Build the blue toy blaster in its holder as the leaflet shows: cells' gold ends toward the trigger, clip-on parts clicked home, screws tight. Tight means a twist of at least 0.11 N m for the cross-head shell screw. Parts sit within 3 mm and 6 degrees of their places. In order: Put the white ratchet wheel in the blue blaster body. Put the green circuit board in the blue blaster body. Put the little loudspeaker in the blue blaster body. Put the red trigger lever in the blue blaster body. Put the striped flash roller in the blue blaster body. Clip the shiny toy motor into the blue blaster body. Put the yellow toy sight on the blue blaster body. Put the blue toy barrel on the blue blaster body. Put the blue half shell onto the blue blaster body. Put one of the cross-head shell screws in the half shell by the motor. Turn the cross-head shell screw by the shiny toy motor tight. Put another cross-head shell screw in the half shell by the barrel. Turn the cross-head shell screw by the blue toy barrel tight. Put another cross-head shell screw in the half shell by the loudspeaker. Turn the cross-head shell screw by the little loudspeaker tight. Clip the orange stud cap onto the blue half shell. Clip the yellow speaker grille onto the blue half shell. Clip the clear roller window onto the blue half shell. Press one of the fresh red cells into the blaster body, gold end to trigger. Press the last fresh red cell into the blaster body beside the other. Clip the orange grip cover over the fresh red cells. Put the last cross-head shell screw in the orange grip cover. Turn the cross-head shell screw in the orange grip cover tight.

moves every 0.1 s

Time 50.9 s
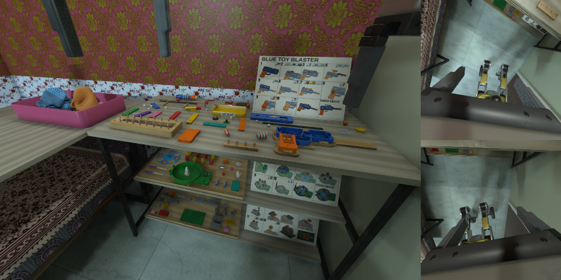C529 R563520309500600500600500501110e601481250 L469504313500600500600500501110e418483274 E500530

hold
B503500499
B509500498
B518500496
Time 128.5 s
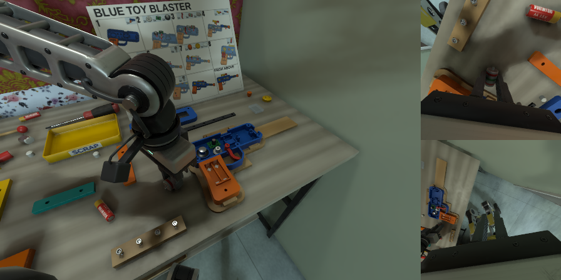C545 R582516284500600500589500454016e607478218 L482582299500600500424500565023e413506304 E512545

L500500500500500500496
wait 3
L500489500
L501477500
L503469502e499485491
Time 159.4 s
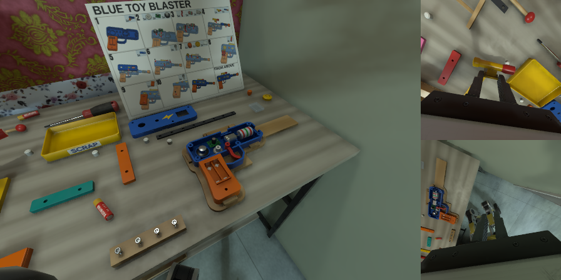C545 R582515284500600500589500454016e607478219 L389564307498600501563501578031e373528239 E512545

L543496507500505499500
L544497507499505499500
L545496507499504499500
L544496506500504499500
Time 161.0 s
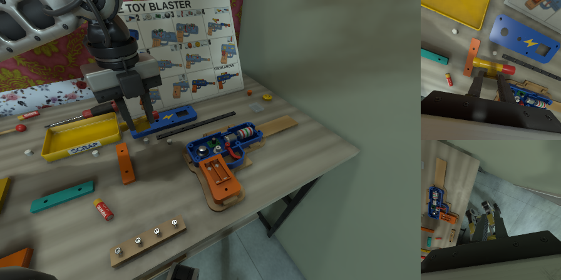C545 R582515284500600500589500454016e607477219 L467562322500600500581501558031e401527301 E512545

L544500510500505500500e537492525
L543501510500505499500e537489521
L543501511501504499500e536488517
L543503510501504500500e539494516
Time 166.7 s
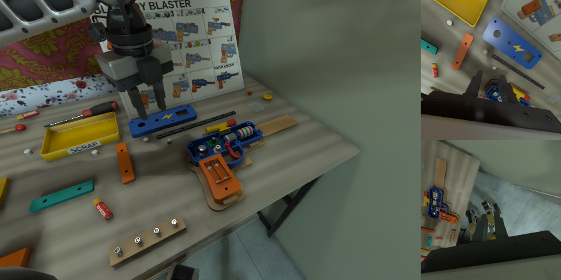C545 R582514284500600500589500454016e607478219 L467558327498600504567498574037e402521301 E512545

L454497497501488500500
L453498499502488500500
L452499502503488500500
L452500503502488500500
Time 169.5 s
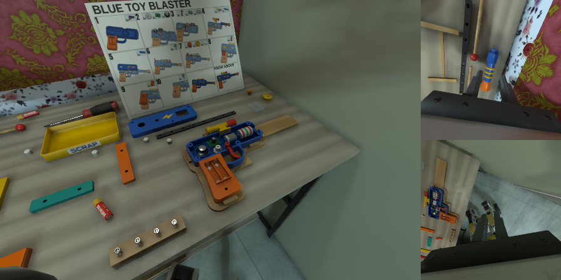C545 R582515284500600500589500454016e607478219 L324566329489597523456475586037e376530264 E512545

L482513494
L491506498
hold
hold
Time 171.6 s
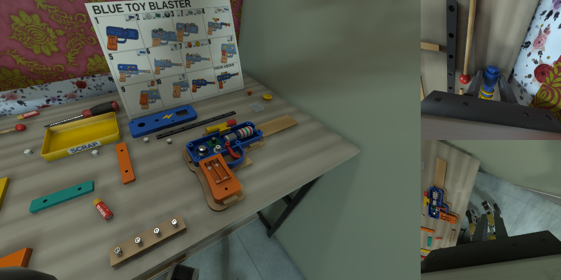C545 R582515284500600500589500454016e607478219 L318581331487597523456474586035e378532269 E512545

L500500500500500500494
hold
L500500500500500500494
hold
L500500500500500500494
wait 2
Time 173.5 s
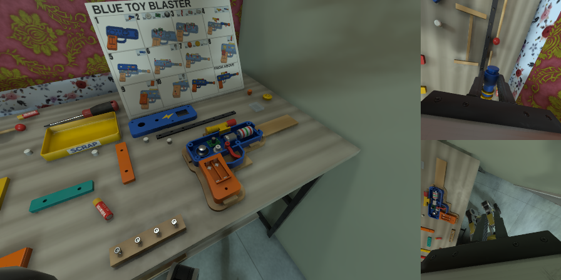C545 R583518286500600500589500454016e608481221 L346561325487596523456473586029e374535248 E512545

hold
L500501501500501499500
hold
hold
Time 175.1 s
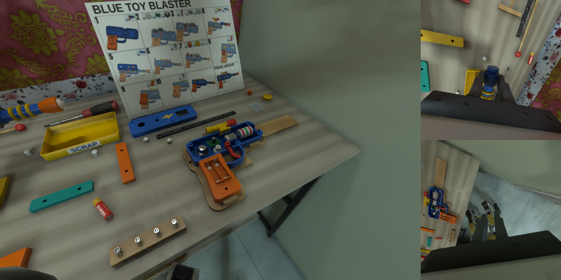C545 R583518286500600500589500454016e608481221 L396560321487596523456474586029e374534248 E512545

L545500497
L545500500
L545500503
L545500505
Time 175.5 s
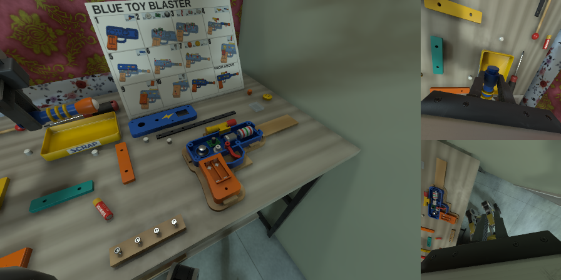C545 R583518286500600500589500454016e608481221 L416560321488596523456474586029e376534260 E512545

L545501506
L545502506e516496542
L544502506e518495541
L544502505e522495541
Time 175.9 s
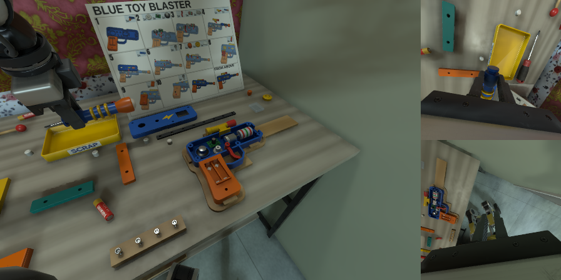C545 R582515284500600500589500454016e607478219 L435558321488597523456474586029e381530277 E512545

L545502506
L545502508e529493540
L545503507e530485534
L545503506e531477529
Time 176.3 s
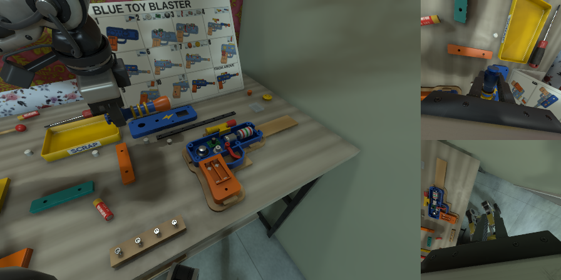C545 R582515284500600500589500454016e607478219 L455560324488597523456474586029e394526294 E512545

L545500507e533478526
L545500507e536479524
L544502506e537482521
L544502506e538487520
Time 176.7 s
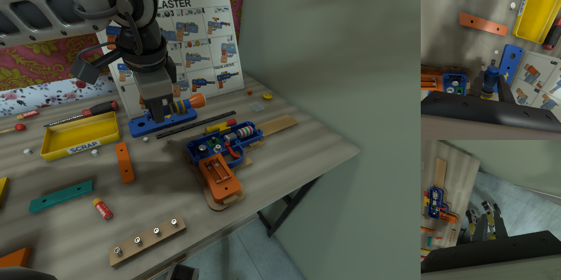C545 R583517286500600500589500454016e608480221 L475563329488597523456474586029e411519308 E512545

L543503506
L543503507
L544502507
L544501507
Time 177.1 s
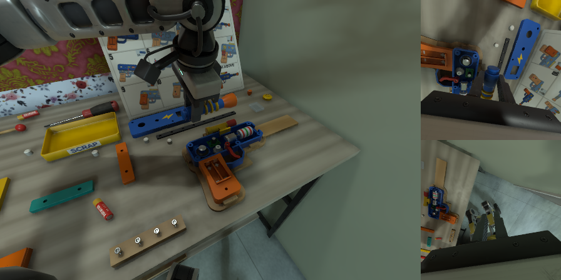C545 R582515284500600500589500454016e607478219 L494561330488597523456474586029e429514313 E512545

L545501507
L546501507
L545501507
L544501507
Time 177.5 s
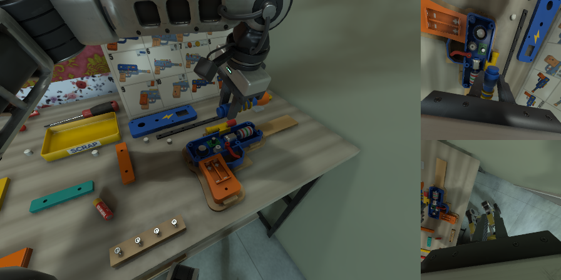C545 R582515284500600500589500454016e607478219 L514561333487597523456474586029e449514315 E512545

L543502507
L540506507
L532516507
L524525507
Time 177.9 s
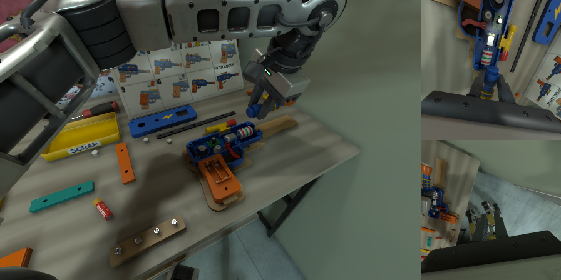C545 R582515284500600500589500454016e607478219 L531565336487597523456474586029e466516314 E512545

L515526506
L508520504
L503510502
hold
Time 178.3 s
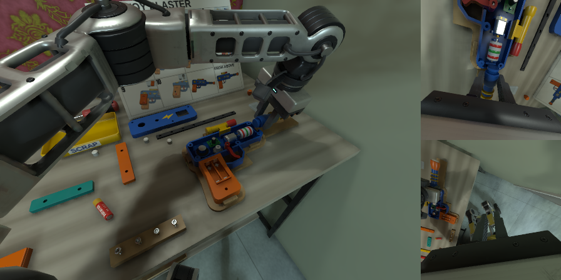C545 R582515284500600500589500454016e607478219 L535574338488597523456474586029e471520313 E512545

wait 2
L500500500
hold
L501501500
L502502500
L502503501
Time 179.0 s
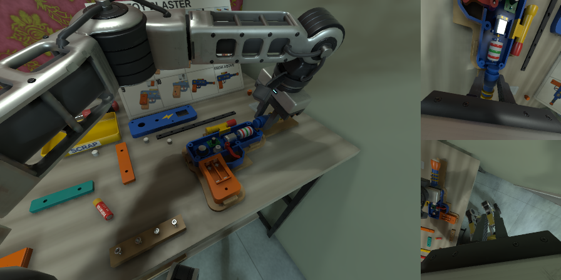C545 R582515284500600500589500454016e607478219 L536574338488597523456474586029e471521313 E512545

L501504501
L500504500
L500503500
L499503500
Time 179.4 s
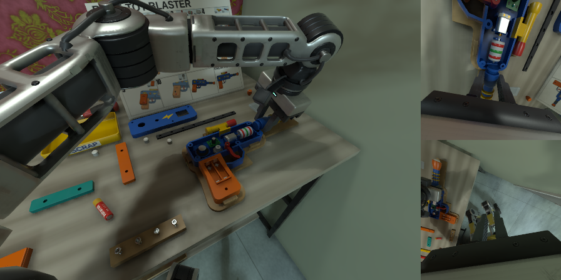C545 R582515284500600500589500454016e607478219 L536576338488597523456474586029e471522313 E512545

L500504500
L500504500
L500503500
L500503500
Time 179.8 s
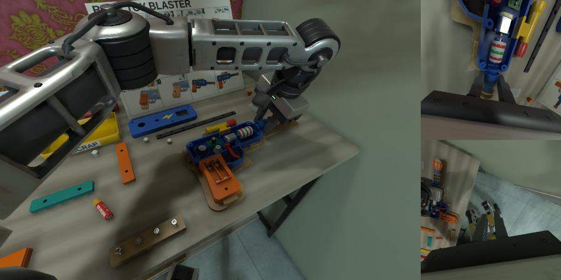C545 R582515284500600500589500454016e607478219 L536577338488597523456474586029e471522313 E512545

L500503500
L500503499
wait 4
L500503499500500500514
L500503499500500500507
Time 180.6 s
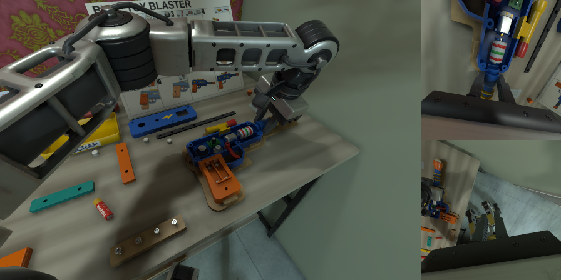C545 R582515284500600500589500454016e607478219 L535577339488596524456473585038e471522314 E512545

hold
L501504498
hold
hold
L502493495
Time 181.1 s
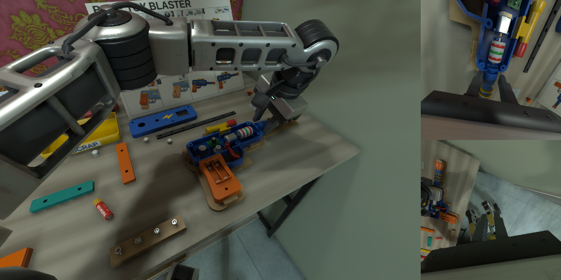C545 R582515284500600500589500454016e607478219 L536577338488597523456474586036e471522314 E512545

L502483493
L494476496499500499500
L483478498498500499500
L470484501497500499500
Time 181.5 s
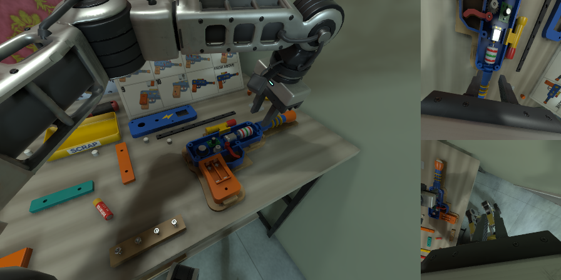C545 R582515284500600500589500454016e607478219 L531568336489597522456476586036e467518314 E512545

L465492503496500498500
L476497503
L492500501
hold
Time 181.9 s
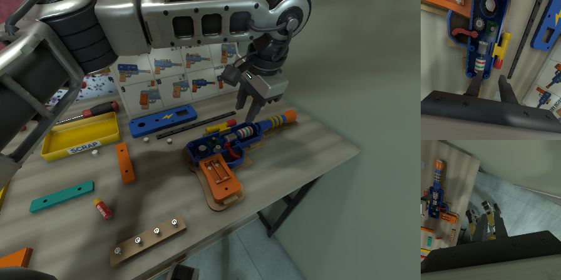C545 R582515284500600500589500454016e607478219 L523567337491598519455479587036e456517316 E512545

L500500500
L497500500499500500540
L481498502498500499500
L464496504496500498500
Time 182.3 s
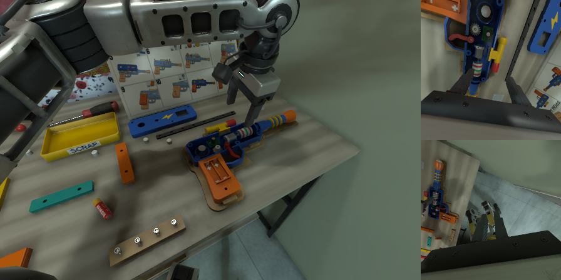C545 R582515284500600500589500454016e606478219 L517566338492598517455482587076e453518316 E512545

L457496505496500498500
L458497505496500498500
L458499505496500498500
L456502506496500499500
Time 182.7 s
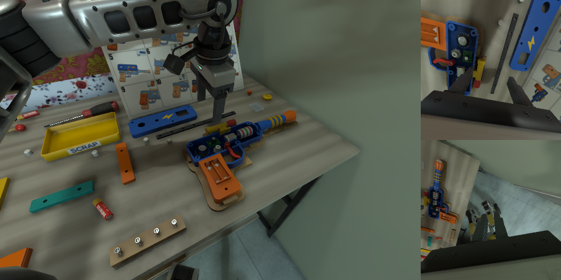C545 R582515284500600500589500454016e607478219 L498565340495599511455488588076e434519315 E512545

L456504506496500499500
L457504505496500498500e462504488
L457504505496500498500
L457504506496500499500
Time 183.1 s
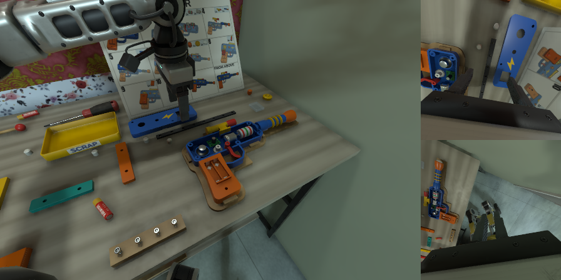C545 R583517286500600500589500454016e608481221 L480570345498600505455495589076e418524313 E512545

L458505505496499499500
L459507505497499499500
L465513505498500499500
L472520505498500499500
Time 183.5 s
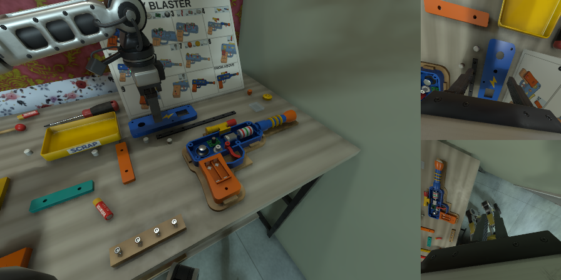C545 R583517286500600500589500454016e608481221 L463575347500600501454500589076e406528306 E512545

L481521503
L490517502
L497509501
L500503501
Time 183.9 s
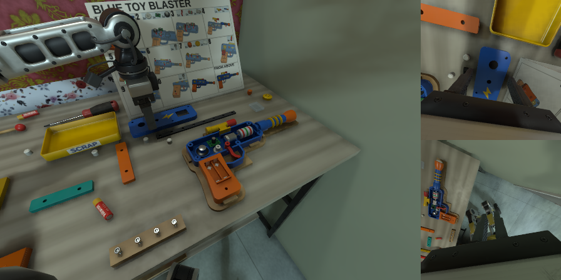C545 R583518286500600500589500454016e608481221 L459581348500600500454500589076e402531304 E512545

hold
L500500500
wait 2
L500502500
L500504500
L500506500
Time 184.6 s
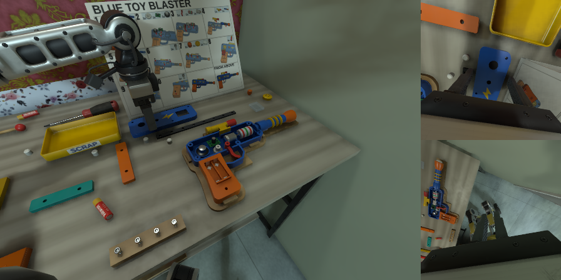C545 R583518286500600500589500454016e608481221 L459582348500600500454500589076e402532304 E512545

L500507500
L500507500
L500507500
L500505500
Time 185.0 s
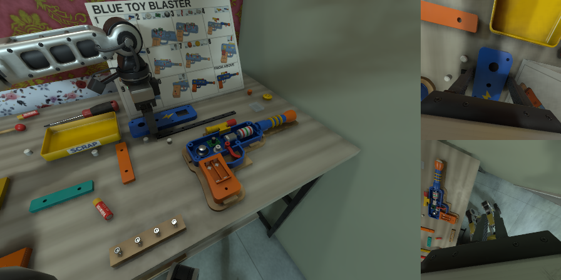C545 R583518286500600500589500454016e608481221 L459585348500600500454500589076e402533304 E512545

L500503500
hold
hold
hold
L500500499500500500491
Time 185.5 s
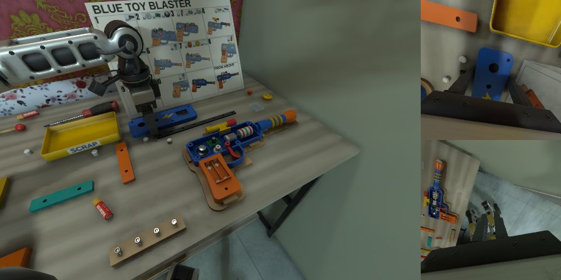C545 R583518286500600500589500454016e608481221 L459585348500600500454500589076e402533304 E512545

hold
L500500500500500500491
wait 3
L500500500500500500491
hold
hold
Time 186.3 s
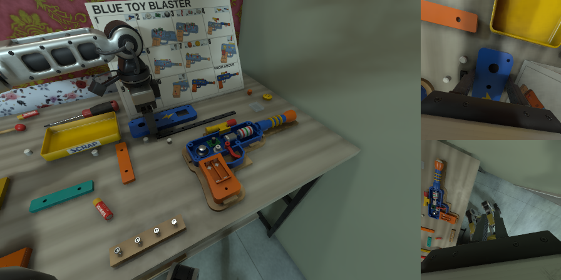C545 R583518286500600500589500454016e608481221 L459585348500600500454500589065e402533304 E512545

Re502496500 L500492500e500493500
L500483499
L502476498
L506475496
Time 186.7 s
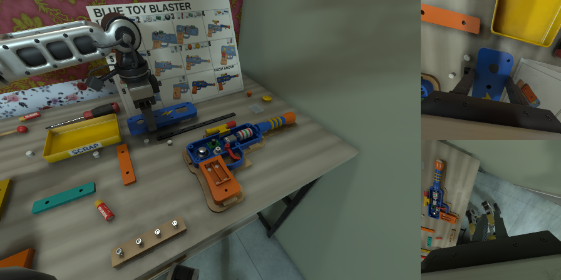C545 R582516284500600500589500454016e607478219 L458578345500600500454500589065e401528301 E512545

L514478493
L521484489
L525488486
L527490485
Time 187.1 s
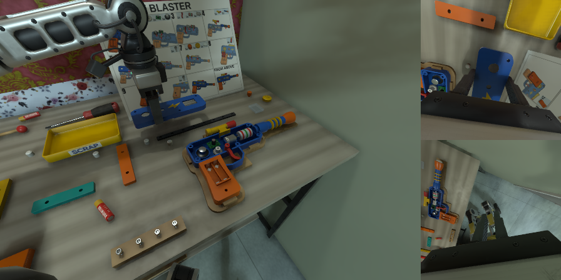C545 R582516284500600500589500454016e607478219 L467570340500600500454500589065e405525304 E512545

L528492485
L528494485
L528497484
L528499484500500500500
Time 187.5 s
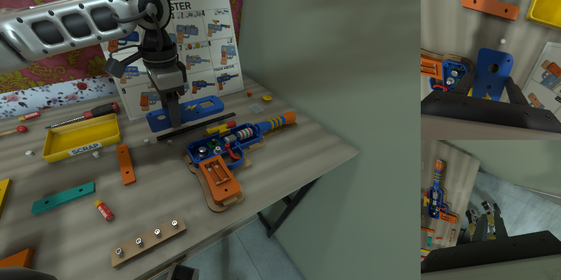C545 R582516284500600500589500454016e607478219 L479567334500600500454500589065e412523308 E512545

L528500484
L528501484e519494508
L527502484
L527502484
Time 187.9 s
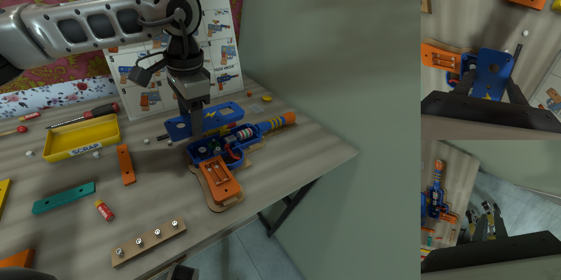C545 R582516284500600500589500454016e607478219 L491568327500600500454500589065e421522312 E512545

L526506485
L523509487
L515511490
L508510493
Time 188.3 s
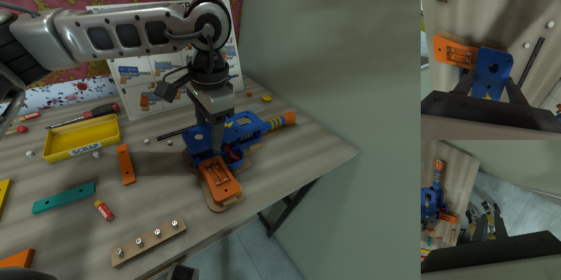C545 R582516284500600500589500454016e607478219 L501571321500600500454500589065e429523315 E512545

L503506497
hold
hold
L500500500
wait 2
L501500501
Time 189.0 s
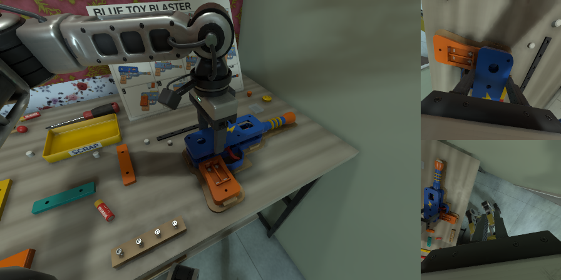C545 R582516284500600500589500454016e607478219 L502573320500600500454500589065e430523315 E512545

L501501501
L500502501
L500502501
L500503501
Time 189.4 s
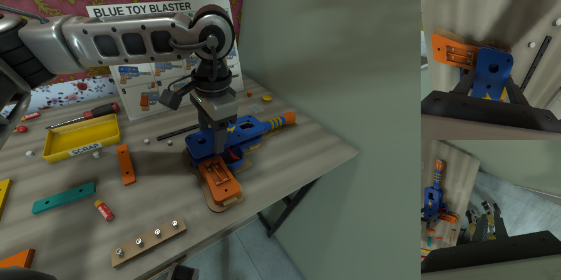C545 R582516284500600500589500454016e607478219 L502574320500600500454500589065e430524315 E512545

L500503500
L500502500
L500501500
hold
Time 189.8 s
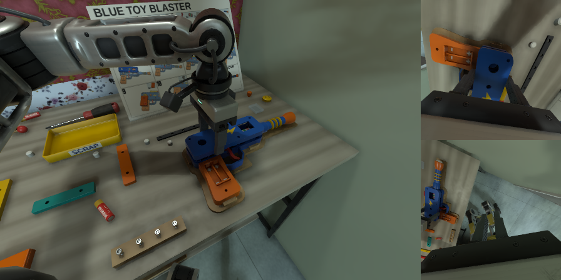C545 R582516284500600500589500454016e607478219 L502575321500600500454500589065e430524315 E512545

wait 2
L500501500
hold
L500502499
L500502499
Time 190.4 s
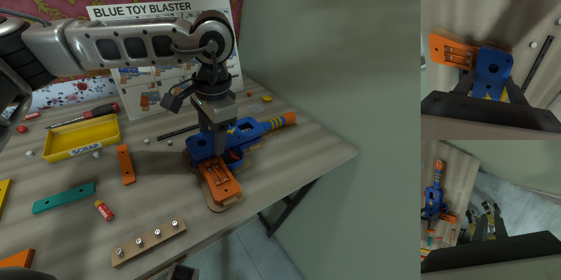C545 R582516284500600500589500454016e607478219 L502575320500600500454500589065e430525315 E512545

L500503500
L500503500
L500503500
L500502500
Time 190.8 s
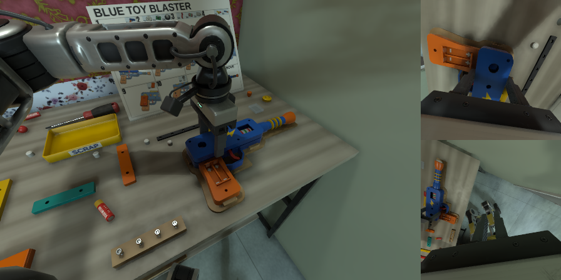C545 R582516284500600500589500454016e607478219 L502576320500600500454500589065e430525315 E512545

L501502500
L500502499
L500502499
L500503500
hold
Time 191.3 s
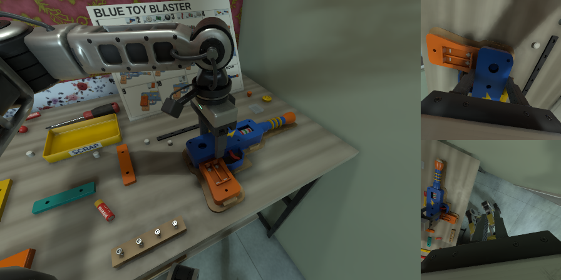C545 R582516284500600500589500454016e607478219 L502577320500600500454500589065e430526316 E512545

hold
hold
L500503500500500500514
L500503500500500500504
hold
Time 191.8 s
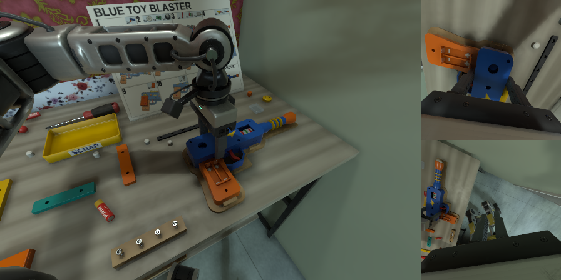C545 R582516284500600500589500454016e607478218 L502578320500600500454500589069e430526315 E512545

hold
hold
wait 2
L500491499
L500482498
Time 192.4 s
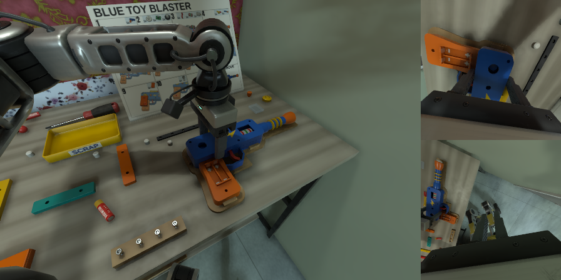C545 R582516284500600500589500454016e607478219 L502576320500600500454500589069e430525315 E512545

L498476495
L495478493
L496487495500500500500
hold
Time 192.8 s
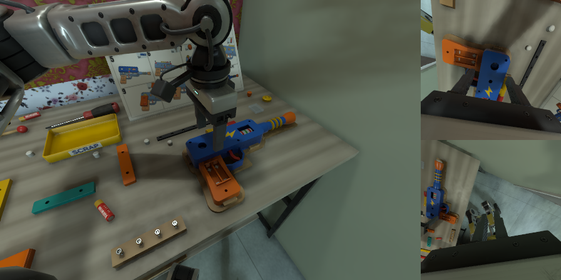C545 R582516284500600500589500454016e607478219 L501568318500600500454500589069e429521315 E512545

hold
hold
L494501487500500500491
L487501474
